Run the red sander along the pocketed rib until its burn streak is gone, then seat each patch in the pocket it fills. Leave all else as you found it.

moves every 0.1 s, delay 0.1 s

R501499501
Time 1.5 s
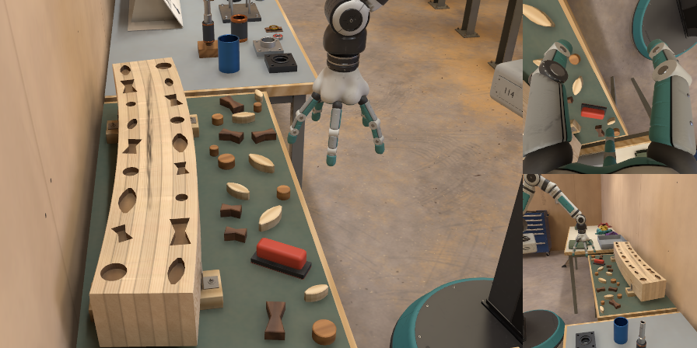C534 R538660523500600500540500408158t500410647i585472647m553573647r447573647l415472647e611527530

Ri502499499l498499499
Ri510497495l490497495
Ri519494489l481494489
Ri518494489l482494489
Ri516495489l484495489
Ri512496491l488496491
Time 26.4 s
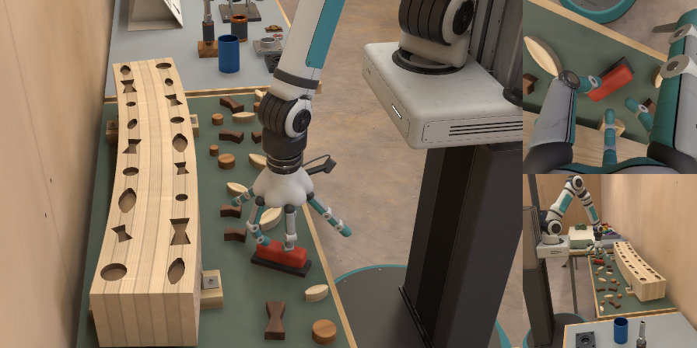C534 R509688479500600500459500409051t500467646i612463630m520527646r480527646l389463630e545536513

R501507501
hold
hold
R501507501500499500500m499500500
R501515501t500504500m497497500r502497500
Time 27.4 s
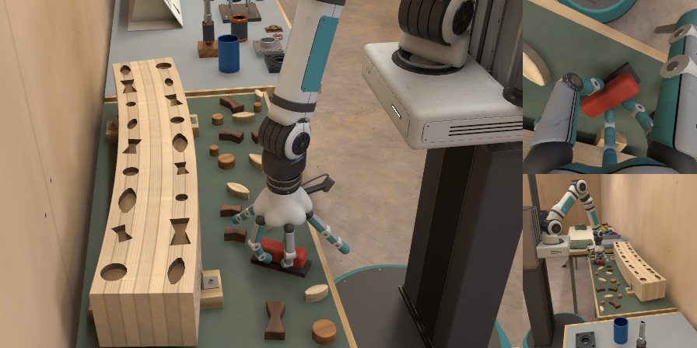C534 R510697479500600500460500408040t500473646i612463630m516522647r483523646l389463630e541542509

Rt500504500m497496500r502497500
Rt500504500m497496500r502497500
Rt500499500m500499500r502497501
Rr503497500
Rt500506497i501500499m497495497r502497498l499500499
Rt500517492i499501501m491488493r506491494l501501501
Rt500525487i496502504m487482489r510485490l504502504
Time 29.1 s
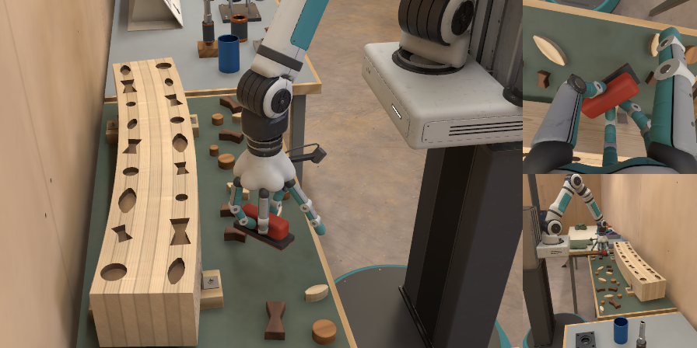C534 R498671475500600500434500425029t500477646i597469642m512519646r487519645l405469643e548532519

R463461489500521500500i497501502m491479488
R460465488500521500500
R456472487500521500500
R453478486500521501500
R451485486500521501500
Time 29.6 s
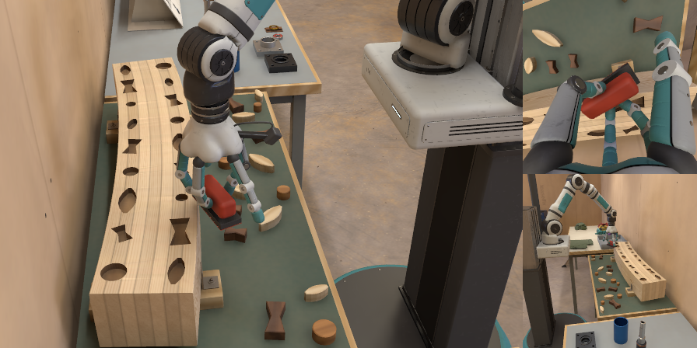C534 R475655467500600500410500457029t500477646i594470643m512518646r487519645l405469643e542535519

R451492486500520500500
R454503487500518500500
R460510489500515501500i500500499m491478487r508483490
R475513494500509501500
R490512498
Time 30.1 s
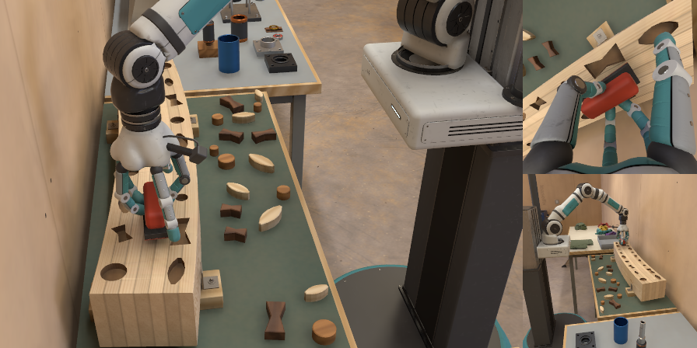C534 R453657461501600501401501485029t500477646i593470643m512518646r487519645l405469643e528549513

R499507501499500501500i496501502
R501501501
hold
hold
R500501501m492478487r507482490
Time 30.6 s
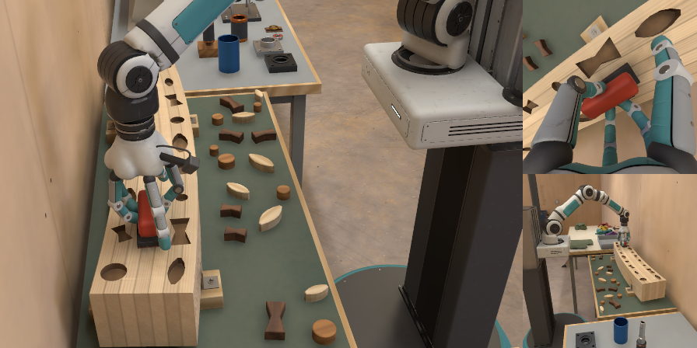C534 R452659461500600500401500485029t500477646i590471645m512518646r487519645l405469643e528550512

R501504501
R501505501
R501505501
R501505504
R500504509
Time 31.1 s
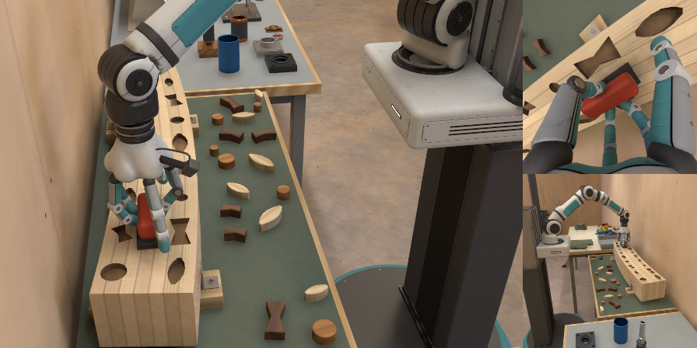C534 R452660461500600500401500485029t500477646i589471645m512518646r487519645l405469643e527551512

R499504517
R498504526
R497504534
R496504540m493478488r506482490
R496504543
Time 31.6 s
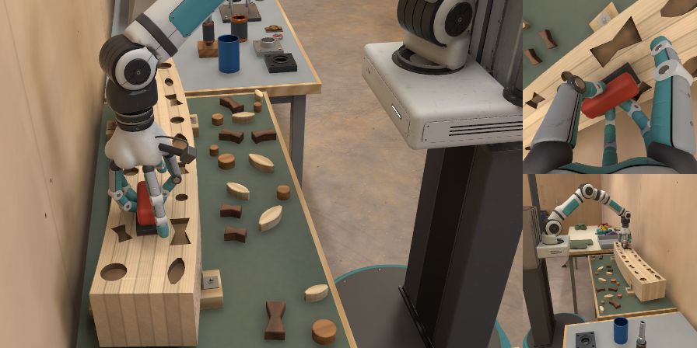C534 R450660474500600499401500485029t500477646i589471645m512518646r487519645l405469643e527547518

R496504545
R496504545
R496504545
R495504544
R495504545
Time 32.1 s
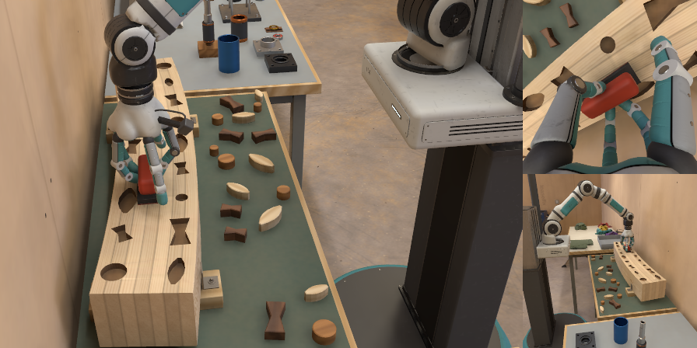C534 R446660496500600499401500485029t500477646i589471645m512518646r487519645l405469643e526543528

R496504545
R496504545t500525485m494478488r505482491
R496504544
R496504544
R496504544
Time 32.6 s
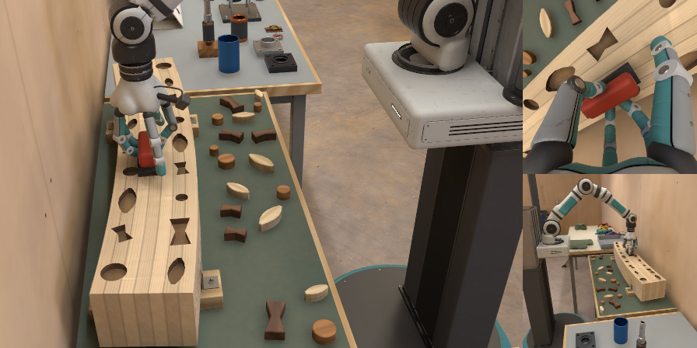C534 R443660518500600499401500485029t500477646i589471645m512518646r487519645l405469643e526541538

R496504545
R496504545
R496504544
R496504544
R496504544
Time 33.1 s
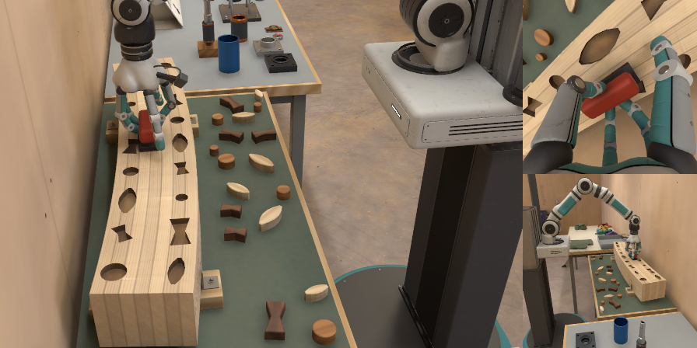C534 R440660540500600500401500485029t500477646i589471645m513518646r487519645l405469643e524541547

R496504544r504481491
R496504544
R495504544
R495504544
R496504545
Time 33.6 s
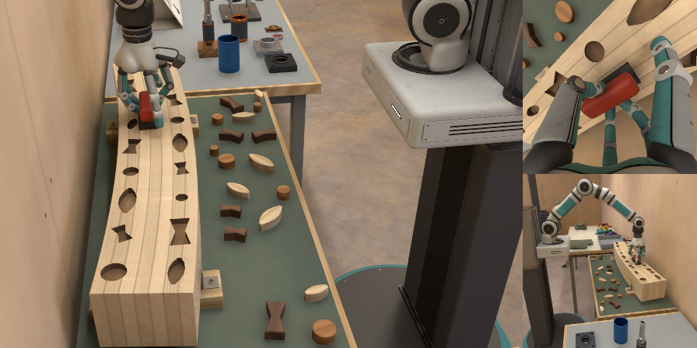C534 R436660562500600500401500485029t500477646i589471645m513518646r487519645l405469643e522543556

R496504545
R496504544
R496504543
R496504547m484482487r508484490
R496504545
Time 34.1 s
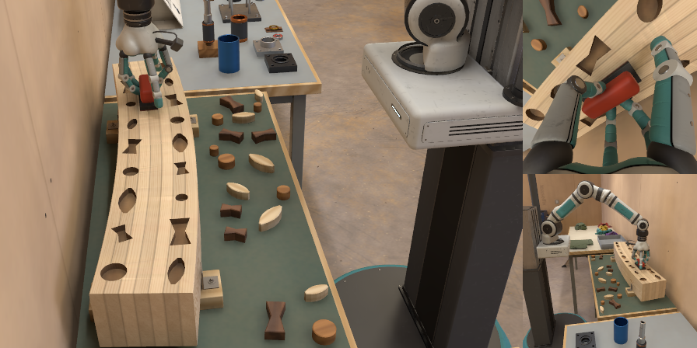C534 R433660584500600500401500485029t500477646i589471645m514518646r489519645l405469643e520547566

R496504544
R496504543t500524486m489480488r509483490
R496504543
R496504543
R496504543m491479488r508482490
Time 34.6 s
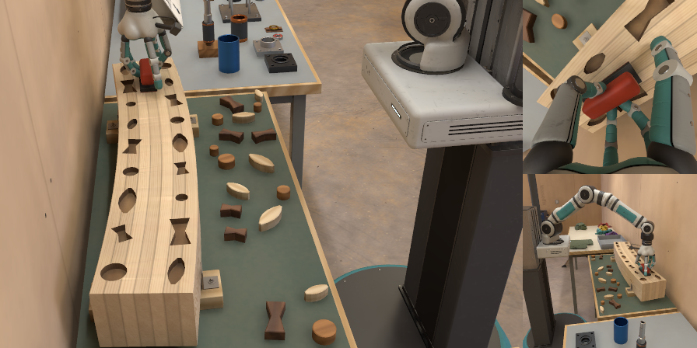C534 R430660607500600500401500485029t500477646i589471645m512519646r490520645l405469643e517554576

R496504542
R496505540
R497505535
R499504528
R500504519
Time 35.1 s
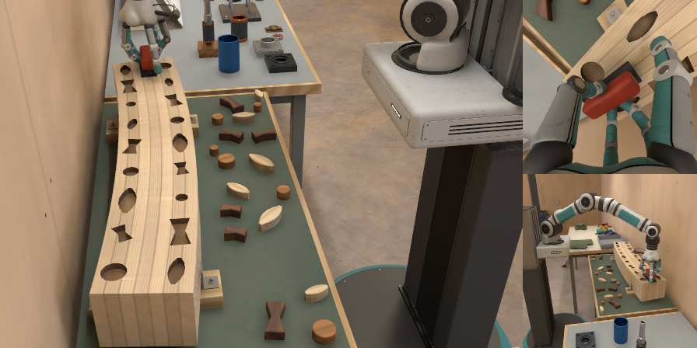C534 R427660626500600500401500485029t500477646i589471645m512518646r490520645l405469643e514564585

R500505512m491479488r506482490
hold
hold
Rm492478488r506481490
hold
Rl495498496
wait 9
R501497500
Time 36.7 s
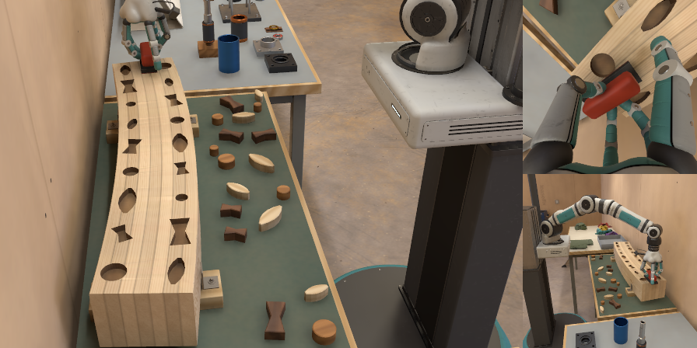C534 R427661629500600500401500485028t500477646i589471645m513518646r490519644l405469643e514565586

R503495499
R508490492
R515484483
R523484471500498501500
R530490462500495500500
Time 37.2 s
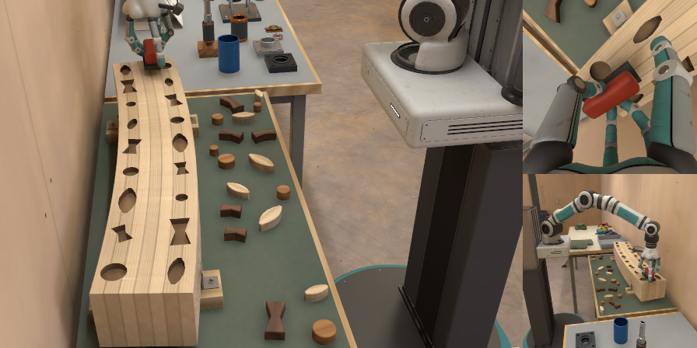C534 R432656622500600500401500484028t500477646i589471645m512518646r490519644l405469643e519555582

R533495457500493500500
R533498457500491500500
R533500457500491500500
R533501457500490499500
R533502457499490499500
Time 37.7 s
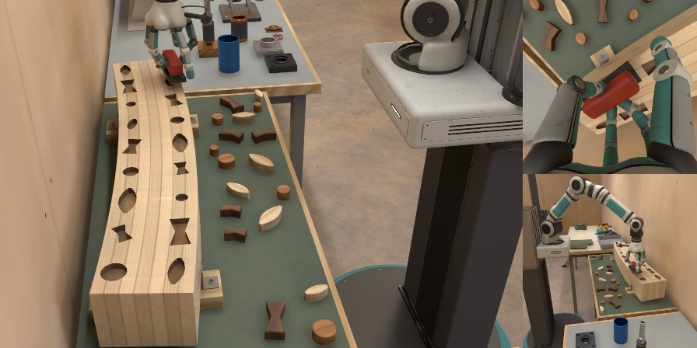C534 R450655599499600501405499469028t500477646i589471645m513517646r490519644l405469643e531537571

R533503458499490499500
R533504458500491500500
R532505457500491500500
R531505456499491499500
R530506456499490499500
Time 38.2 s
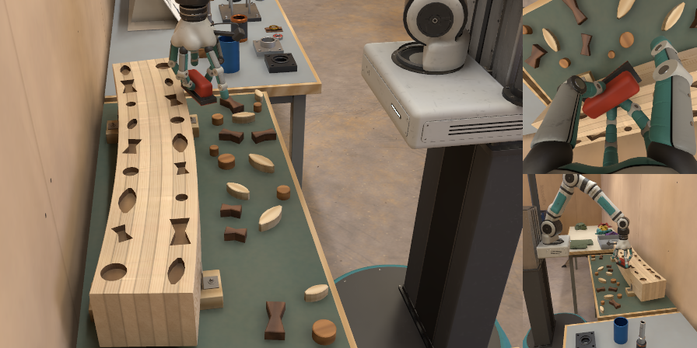C534 R467658576499600500412500453028t500477646i589471645m513517646r490519644l405469643e542528561

R529507456500490500500
R528508455500491500500
R527508455499491500500
R526509455499490499500
R525510455499490499500
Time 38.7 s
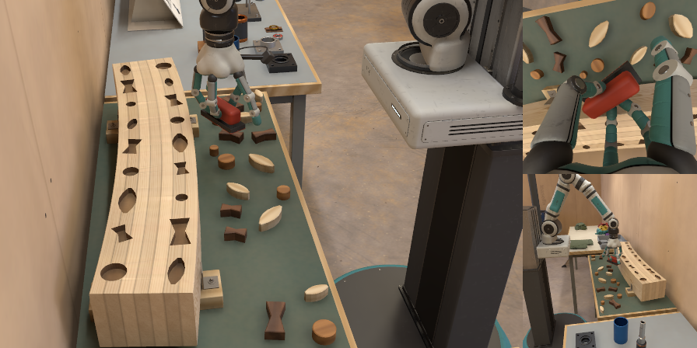C534 R481663552500600501422500437028t500477646i589471645m513517646r490519644l405469643e549524552

R524511454499490500500
R522511454499491500500
R521512453500491500500
R520513453500490500500
R520514453499490500500
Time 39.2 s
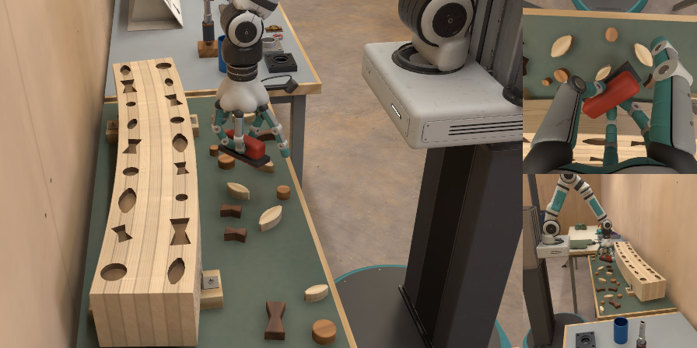C534 R493670526499600501435501424028t500477646i589471645m513517646r490519644l405469643e550524542

R519515453499491500500
R517516453499491500500
R516517453499490499500
R516518454499490499500
R516520454499491500500
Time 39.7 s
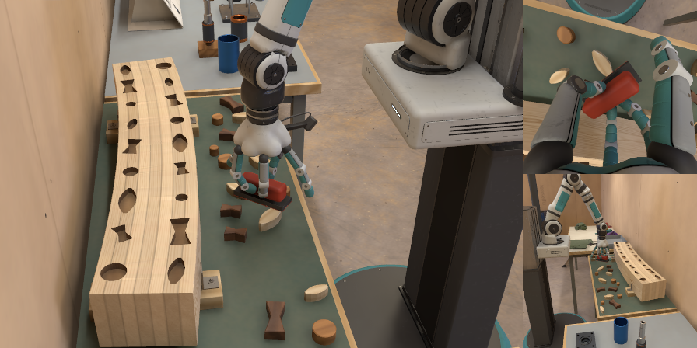C534 R502679500500600501449501414028t500476646i589471645m513517646r490519644l405469643e547529528

R515522455499491500500
R515525459499492500500
R513528464498495500500
R509527475
R504523486499499500500
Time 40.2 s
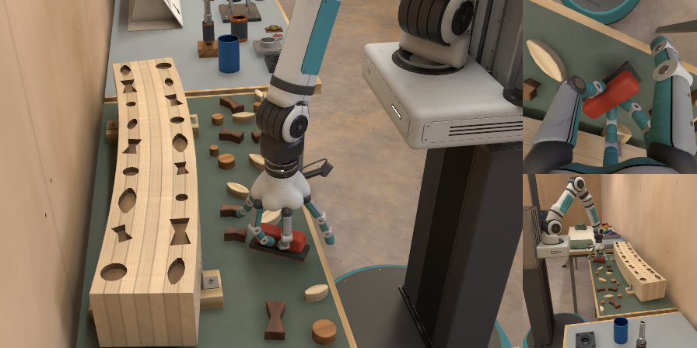C534 R509693480500600501459500409028t500476646i589471645m513517646r490519644l405469643e542539511

R501515495
R500508500
R501503502
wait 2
Rt500513494m496489495r503490496l497499498
Rt500501500m500499500r500499500l499500500
Rt500499500m500501500r500501500
Rm501500500r499500500
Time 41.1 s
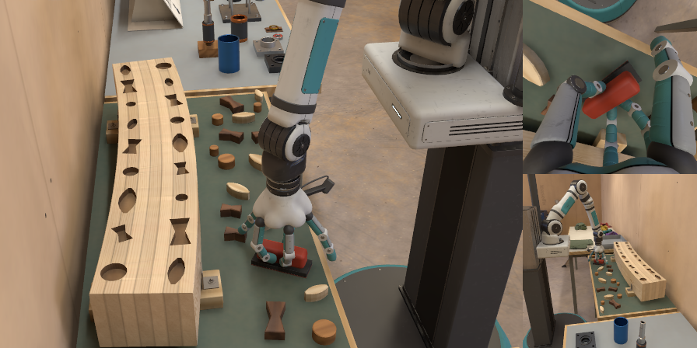C534 R510697478500600500460500408030t500475647i589471645m513518646r490520645l405469643e540542508

Rt500500499m501500500r499500500
Rt500499500i502500499m502501500r498501500
Rt500495500i506498497m505505500r495504500l496499497
Rt500491500i513496492m507509500r490507501l490497493
Rt500493500i515495490m506507500l487496491
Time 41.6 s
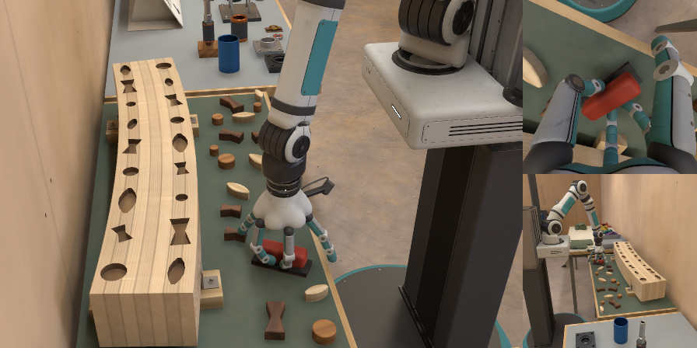C534 R510698479500600500460500408038t500472647i593470644m516522646r487523645l403469642e540543508

Rt500497500i513496491m503504500r495503501l488496490
Ri512496491l494498495
Rl496499497
Ri505498496l496499497
Ri502499498l496499496
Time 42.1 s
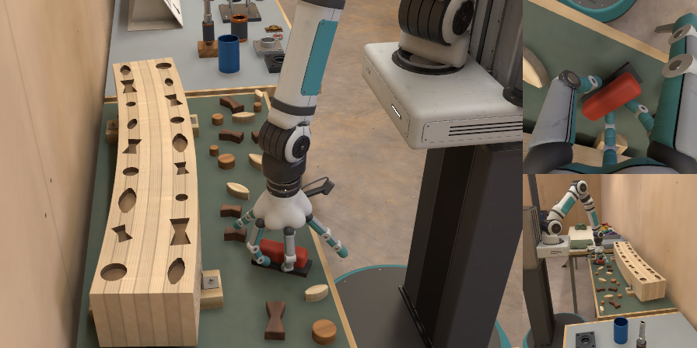C534 R510698479500600500460500408051t500467647i611464631m520527646r481527646l391465633e540543508

Rl496498496
hold
R501495501
R501488501
R501482501l499500499
R501479501
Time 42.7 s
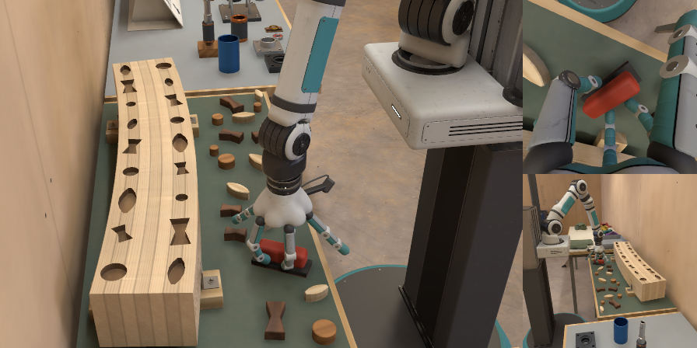C534 R510695479500600500460500408051t500467647i611464631m520527646r481527646l388463630e542540510

R500477500l499500499
R500476500
R501478501
R501483501
R501495501
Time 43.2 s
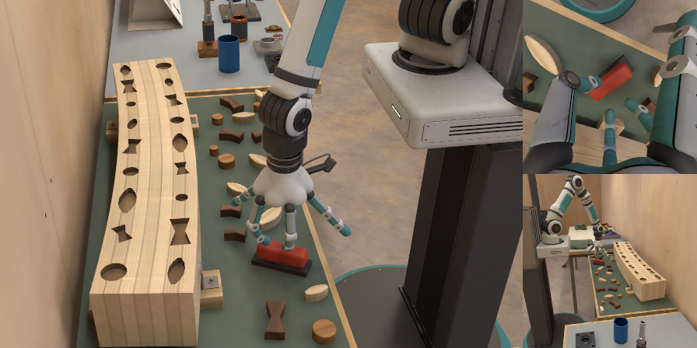C534 R510684479500600500460500408051t500467647i611464631m520527646r481527646l389464631e548533516

R500512501
R500520501
R500517501
R501509501
hold
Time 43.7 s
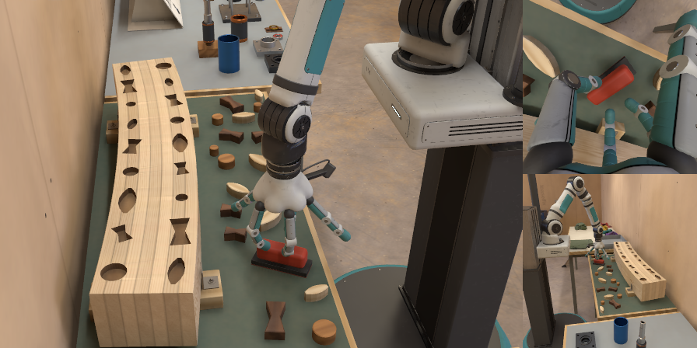C534 R509690479500600500460500408051t500467647i611464631m520527646r481527646l389464631e544537512

R501500501
hold
hold
R501508501500497500500t500503500m498498500r501498500
R502516500500495500500t500505500m497497500r502497500
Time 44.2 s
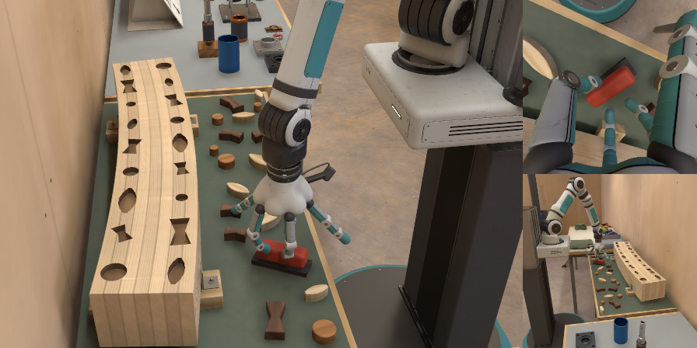C534 R510692479500600500461500408050t500467647i611464631m520527646r481527646l389464631e543538511

R502515500500496500500t500505500
R501509501t500505500m498496500r502497500
Rt500505500m498496500r502497500
Rt500505500m498496500
R501499501t500505500m497497500r502497500
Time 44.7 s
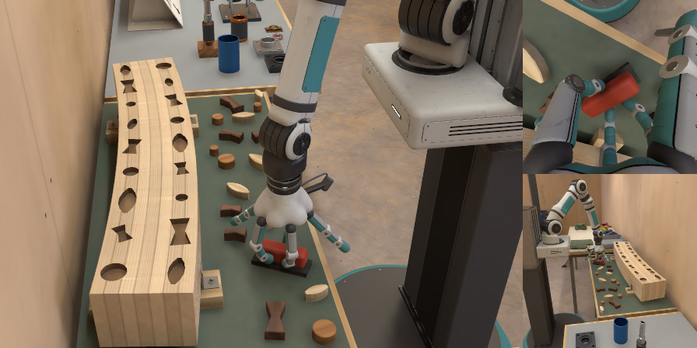C534 R510696478500600500465500406037t500475647i611464631m516522646r484523646l389464631e541541509

Rt500501500m497496500r502497500
Rm500501500
Rt500507497m498496498r502497499l499500499
Rt500517492i499501501m493489494r507491495l501500501
Rt500525486i496502504m488482489r511484490l504501504
Rt500525485i493502506m487481488r512482489l506502505
R500498501i493502505m488480488r511481489l507502506
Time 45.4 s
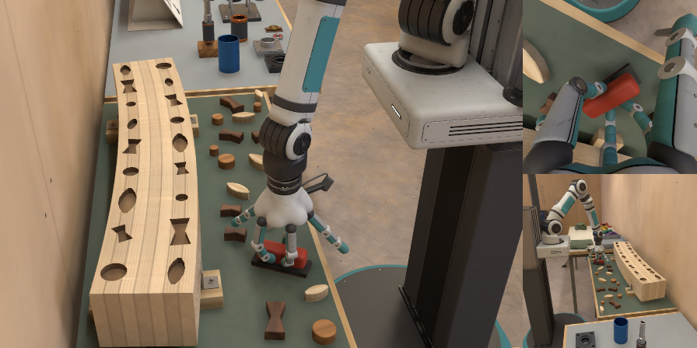C534 R510697478500600500465500406031t500479646i607465634m513521646r486521646l393465634e541542509

R500492501i494502505l506502505
R499484500500501500500i496501503l506502504
R494471498500506500500i494502504l504501503
R487460496500513500500i497501502m490480488
R480454494500518500500l503501502
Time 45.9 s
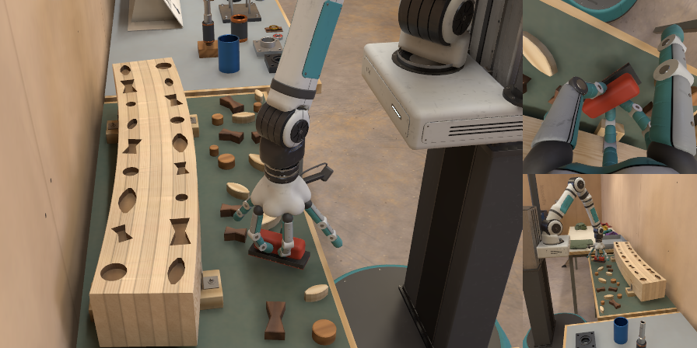C534 R507685477500600500456500410031t500479646i598468641m513520646r487521646l400467640e545536514

R474454493500521500500i498501501l501500500
R469455491500522500500
R467458489500522500500r509481489l501501501
R463461488500522500500i497501502l504502503
R460465488500522500500
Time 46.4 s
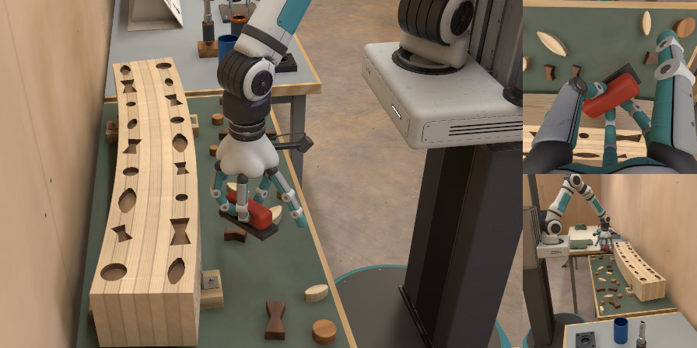C534 R490663472500600500424500435031t500478646i596469642m513520646r486520646l402468641e548531520

R456471488500522500500l500500499
R454478486500522501500
R451485485500522501500i500500499m490480488l499500499
R450493486500521501500l504501502
R453503488499519501500i500500499m491480488l506502503
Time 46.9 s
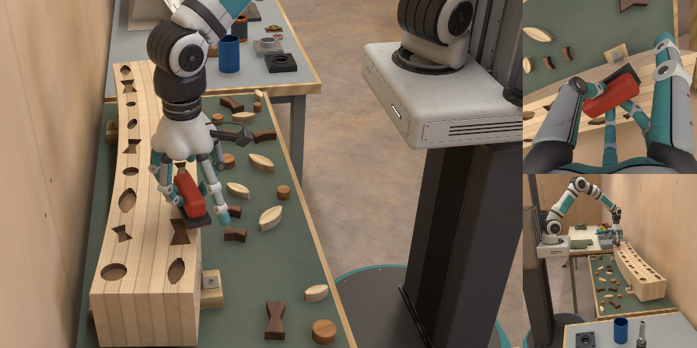C534 R464653464500600501404500471031t500478646i593470643m513520646r486520646l404469642e536540516

R460510490499515501500i496501502
R476513493500509500500r509481489l504501502
R490512497
R498507500
hold
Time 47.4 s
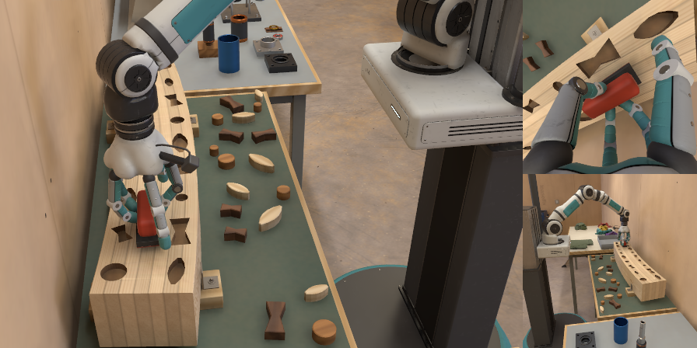C534 R452659460501600501401501485031t500478646i590471645m513520646r486520646l410471645e527551512

hold
hold
R501503501
R501506501m492479488r508480489
R501506502
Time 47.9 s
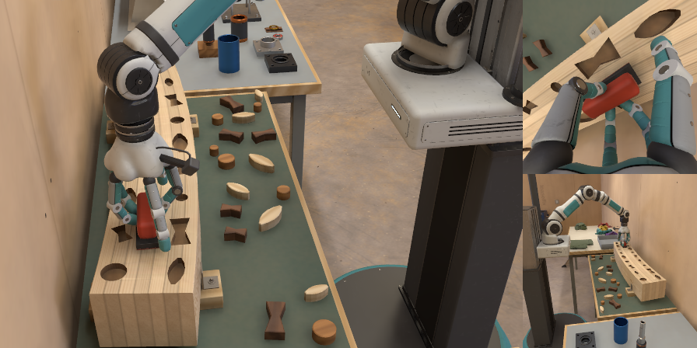C534 R452660460500600501401500485031t500478646i590471645m513520646r486520646l410471645e527551512

R501504502
R500504506
R499504512
R498504522
R498504530
